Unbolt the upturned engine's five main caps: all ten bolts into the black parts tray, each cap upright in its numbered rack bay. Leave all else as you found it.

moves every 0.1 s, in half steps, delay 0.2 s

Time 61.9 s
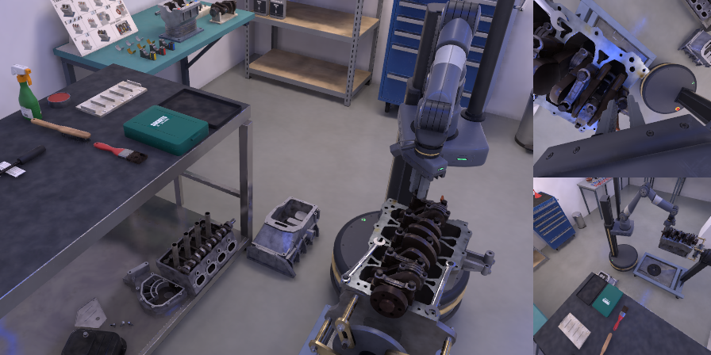C536 R603713521500600500485500599021e631621594

R500500502500608500500
R502500502500606500500
R502498502500606500500
R500498502500608500500
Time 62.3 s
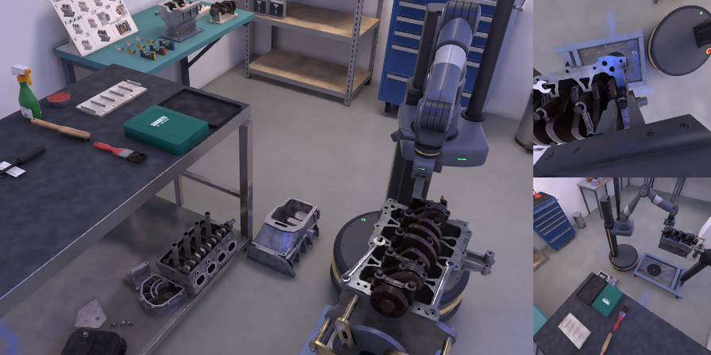C536 R603713521500600500561500579021e631621594

R500498502500608500500
R500498502500608500500
R500498502500606500500
R500498502500606498500
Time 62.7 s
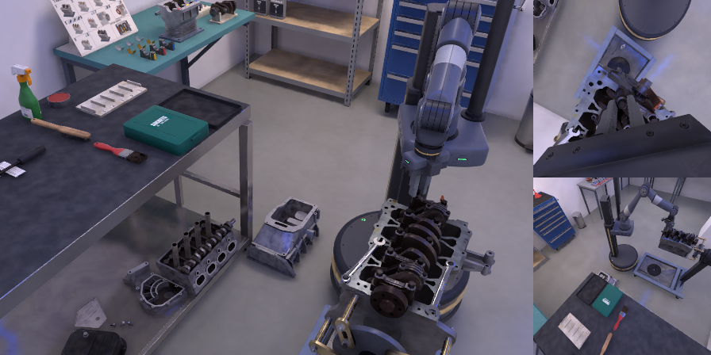C536 R603713521500600500598500521021e631621594

R500500502500608498500
R500500502500608500500
R500498500500608500500
R502498502500608500500
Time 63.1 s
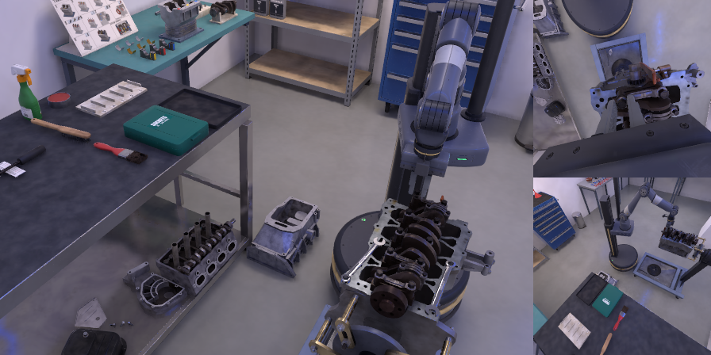C536 R603713521500600500583500444021e631621594

R500498502500608500500
R500498502500608500500
R500500502500606500500
R500500502500608500500
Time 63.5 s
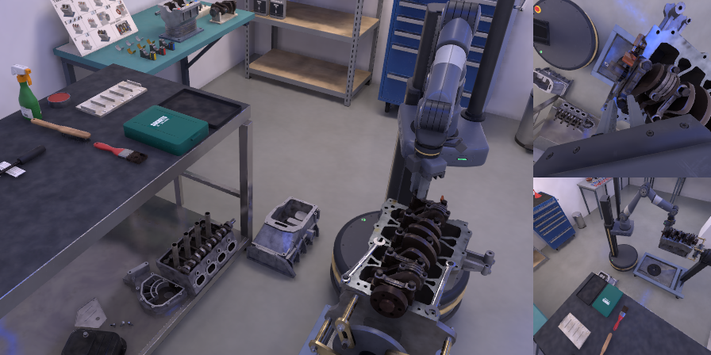C536 R603713521501600500507500400021e631621594

R500498502500606500500
R500498502500608500500
R500498502500606500500
R500498502500600500500
